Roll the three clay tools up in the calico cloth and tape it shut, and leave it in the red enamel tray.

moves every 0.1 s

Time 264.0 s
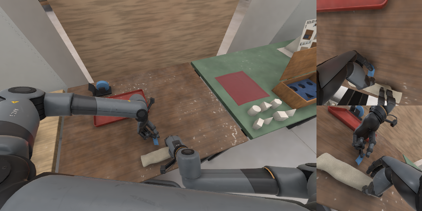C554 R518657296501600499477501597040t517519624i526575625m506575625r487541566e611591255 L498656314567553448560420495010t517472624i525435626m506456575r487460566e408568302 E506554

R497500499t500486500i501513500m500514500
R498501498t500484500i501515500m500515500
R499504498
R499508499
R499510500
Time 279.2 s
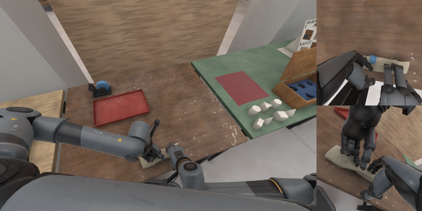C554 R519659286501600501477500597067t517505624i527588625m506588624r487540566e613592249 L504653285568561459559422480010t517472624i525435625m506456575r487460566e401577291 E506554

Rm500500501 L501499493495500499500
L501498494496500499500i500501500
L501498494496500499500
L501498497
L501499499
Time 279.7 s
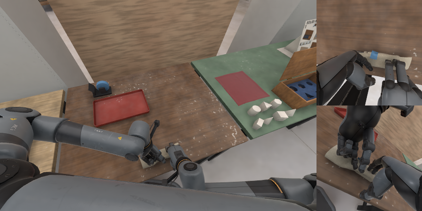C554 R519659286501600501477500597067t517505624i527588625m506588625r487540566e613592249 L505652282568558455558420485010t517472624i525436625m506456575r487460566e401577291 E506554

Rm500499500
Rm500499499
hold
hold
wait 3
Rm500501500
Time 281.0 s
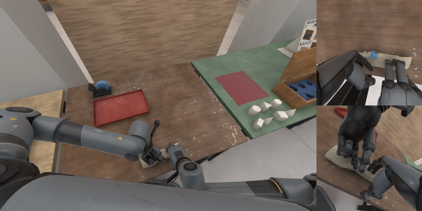C554 R519659286501600500477500597067t517505624i527588625m506588624r487540566e613592249 L505652282568558455558420485010t517472624i525436625m506456575r487460566e401577291 E506554

hold
hold
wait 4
Rm500499500
hold
Rm500499499
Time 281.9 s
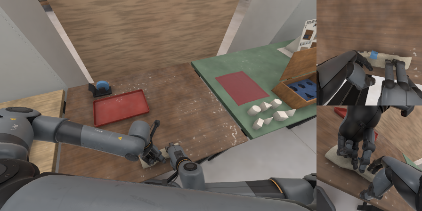C554 R519659286501600501477500597067t517505624i527588625m506588625r487540566e613592249 L505652282568558455558420485010t517472624i525436625m506456575r487460566e401577291 E506554

hold
hold
hold
Rm500501500
hold
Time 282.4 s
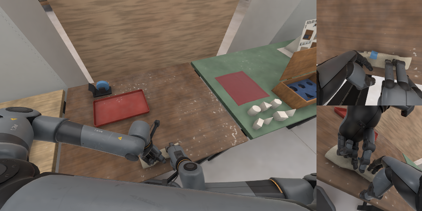C554 R519659286501600500477500597067t517505624i527588625m506588624r487540566e613592249 L505652282568558455558420485010t517472624i525436625m506456575r487460566e401577291 E506554

hold
Rm500500501
hold
hold
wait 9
Rm500500499
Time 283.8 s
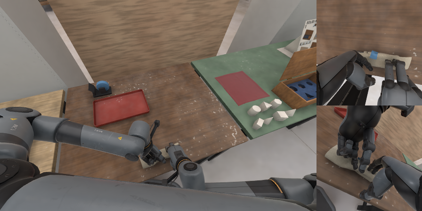C554 R519659286501600501477500597067t517505624i527588625m506588625r487540566e613592249 L505652282568558455558420485010t517472624i525436625m506456575r487460566e401577291 E506554

hold
hold
hold
hold
Rm500500501
hold
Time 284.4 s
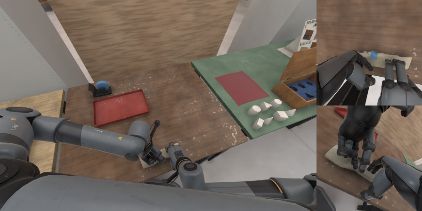C554 R519659286501600500477500597067t517505624i527588625m506588624r487540566e613592249 L505652282568558455558420485010t517472624i525436625m506456575r487460566e401577291 E506554

hold
hold
hold
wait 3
Rt500499500i500502500m500501500 L499490500
Rt500497500i500503500m500504500 L498480502499500500500
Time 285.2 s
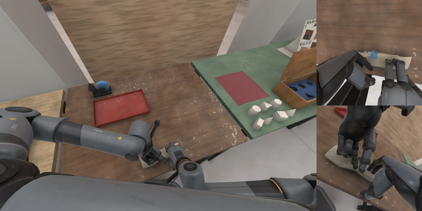C554 R519659286501600501477500597067t517505624i527588625m506588625r487540566e613592249 L505651282568558455558420485010t517472624i525436625m506456575r487460566e401576291 E506554

R500495500 L496476507498500500500
R499490501i500502500m500504500 L494477514497500500500
R498487502 L490481522497500501500
R496487504m500500499 L487486528498501501500
R493488506500499500500m500499500 L485491532498501500500
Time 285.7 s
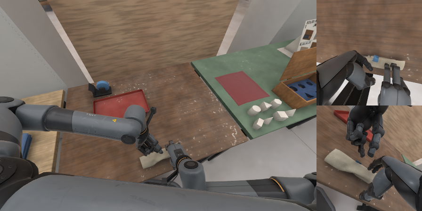C554 R518654287501600501477500597073t516502624i528591625m506593625r487540566e613591250 L501640291568556453558420488010t517472624i525436625m506456575r487460566e397567293 E506554

R490491507e494503512 L485496534497500500500e498484504
R487494508 L486500534497500501500
R485498508 L487502533497500501500
R483502507 L487505532
R482504505500499500500 L486507531498500500500
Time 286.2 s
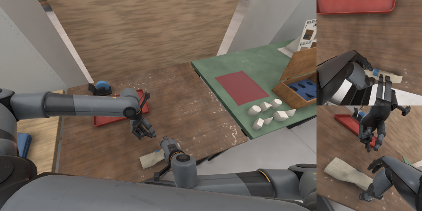C554 R511652291501600500476500597073t516502624i528591625m506592625r487540566e607595255 L493640309568554450559420492010t517472624i525436625m506456575r487460566e397562295 E506554

R483507502 L487508530498500501500
R486509501 L488508528498500501500
R489512500e490506505 L490508525
R492513499500499500500 L492507522499500500500
R495513498 L495504513
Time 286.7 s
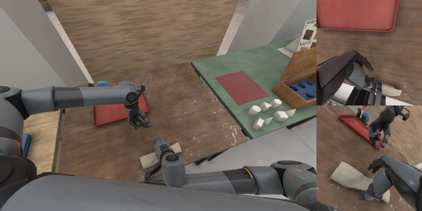C554 R504657292501600500474500597073t516502624i528591625m506592625r487540566e600600258 L487644324567553448559420495010t517472624i525436625m506456575r487460566e400563298 E506554

R497512498
R499507499 L500500499500500501500
hold
hold
R500500500
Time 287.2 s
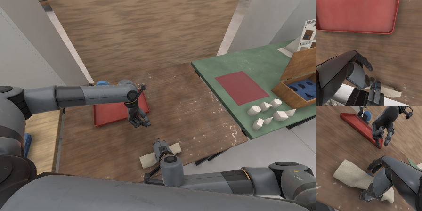C554 R503661291501600500474500597073t516502624i528591625m506592625r487540566e599601258 L486644325567553448560420495010t517472624i525436625m506456575r487460566e401563298 E506554

hold
R501503497
R502506495
R503505493
R503501494
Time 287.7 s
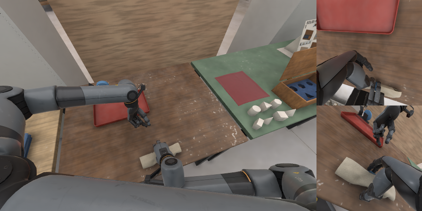C554 R504662289501600500474500597073t516502624i528591625m506592625r487540566e600601256 L487644325567553448560420495010t517472624i525436625m506456575r487460566e401563298 E506554

R501497496
R500495497
R500494497
R501494497
R501495495
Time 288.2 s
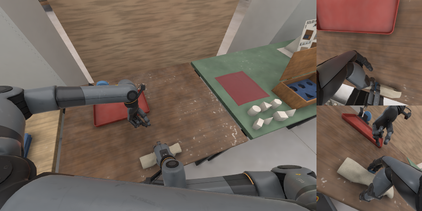C554 R504660287501600500474500597073t516502624i528591625m506592625r487540566e600601255 L487644325567553448560420495010t517472624i525436625m506456575r487460566e401563298 E506554

R502497494
R502498493
R502499492
R502500492
R502501493e502499500
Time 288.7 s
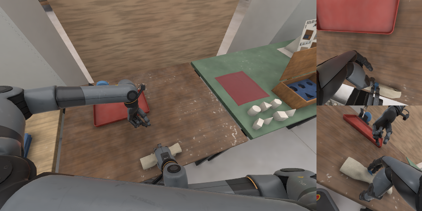C554 R505659284501600500474500597073t516502624i528591625m506592625r487540566e602601253 L486644325567553448560420495010t517472624i525436625m506456575r487460566e401563298 E506554

R501500495
hold
hold
hold
hold
hold
hold
hold
Rm500499500
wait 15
Rm500499499
hold
hold
Rm500501501
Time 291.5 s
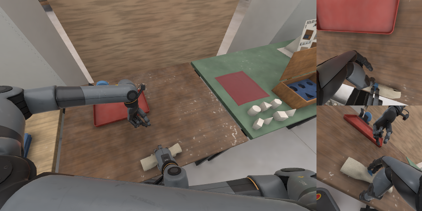C554 R505659282501600500474500597073t516502624i528591625m506591624r487540566e602601253 L486644325567553448560420495010t517472624i525436625m506456575r487460566e401563298 E506554

Rm500501501
hold
hold
hold
R500497500 L493500499
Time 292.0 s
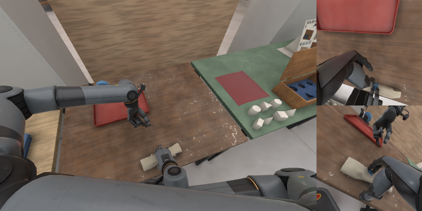C554 R505659282501600500474500597073t516502624i528591625m506592625r487540566e602601253 L486644325567553448560420495010t517472624i525436625m506456575r487460566e401563298 E506554

R500494500 L485500497
R501493498 L481500496
R501494496 L480500495
R501497495 L480501494
R501500495 L480503493
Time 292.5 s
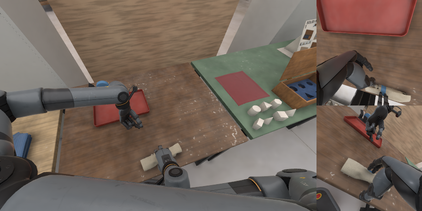C554 R506656281501600500474500597073t516502624i528591625m506592625r487540566e603600253 L476645323567553448560420495010t517472624i525436625m506456575r487460566e395560293 E506554

R501504497 L480503494
R501507499 L481502495
R501506500 L482502495
R501505500 L484501496
R500503499 L490500498
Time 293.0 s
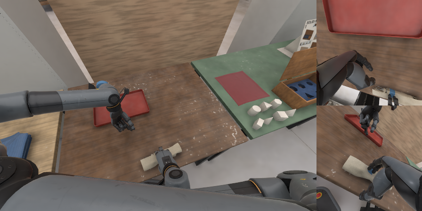C554 R506659280501600500474500597073t516502624i528591625m506592625r487540566e603600252 L466646320567553448560420495010t517472624i525436625m506456575r487460566e390557288 E506554

R499502499 L497500499
R500501500
hold
hold
hold
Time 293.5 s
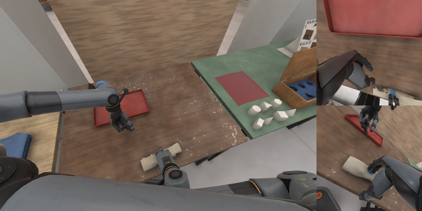C554 R506659280501600500474500597073t516502624i528591625m506592625r487540566e603601251 L466646320567553448560420495010t517472624i525436625m506456575r487460566e389557287 E506554

hold
hold
hold
hold
R499500501
R498500502
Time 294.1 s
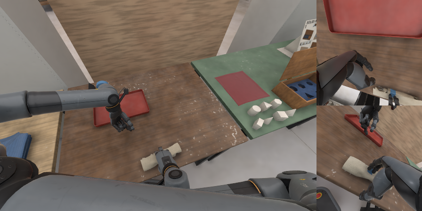C554 R506659280501600500474500597073t516502624i528591625m506592625r487540566e603601252 L466646320567553448560420495010t517472624i525436625m506456575r487460566e389557287 E506554

R499500504
R499500504
R499500504
R499500504
R499500504
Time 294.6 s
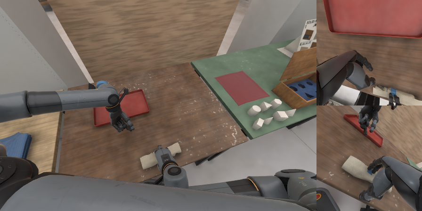C554 R505659283501600500474500597073t516502624i528591625m506591625r487540566e602601253 L466646320567553448560420495010t517472624i525436625m506456575r487460566e389557287 E506554

R499500504
hold
hold
hold
R503494500m500500499
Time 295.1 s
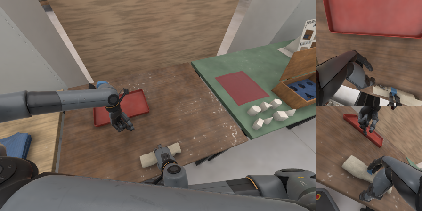C554 R505659283501600500474500597073t516502624i528591625m506591625r487540566e602601253 L466646320567553448560420495010t517472624i525436625m506456575r487460566e389557287 E506554

R506489501e507493503
R511487503
R515488504m500500501
R519491505
R521495506
